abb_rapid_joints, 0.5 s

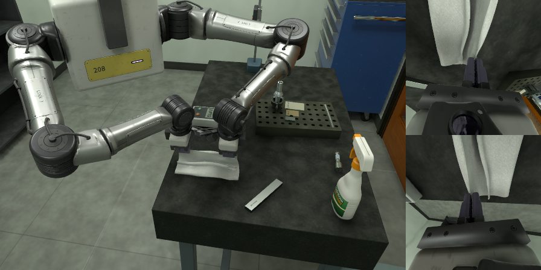R joints 70 5 -94 107 -102 81 -134, 324 110 55, -18 14 -97, 80 -56 -23, 2. L joints 89 46 -112 116 87 -81 -56, 411 227 59, -19 13 -97, -79 57 23, 2. Torso joints 363. Base. Camera 1060 -174 722, -71 34 -62, 44 90 -1
T_ROB_R: MoveAbsJ [70.3,5.3,-93.8,106.5,-101.6,80.5,-133.7], vmax, fine, tool0;
T_ROB_R: g_MoveTo 2.5;
T_ROB_L: MoveAbsJ [88.8,46.1,-111.8,115.9,87.1,-80.9,-55.7], vmax, fine, tool0;
T_ROB_L: g_MoveTo 2.4;
Set_torso [362.7];
Set_base [0.0,0.0,0.0];

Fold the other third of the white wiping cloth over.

T_ROB_R: MoveAbsJ [64.0,13.3,-86.9,98.8,-87.4,75.5,-153.3], vmax, fine, tool0;
T_ROB_R: g_MoveTo 4.1;
T_ROB_L: MoveAbsJ [87.3,30.4,-113.8,94.2,101.0,-93.5,-63.1], vmax, fine, tool0;
T_ROB_L: g_MoveTo 4.2;
Set_torso [361.7];
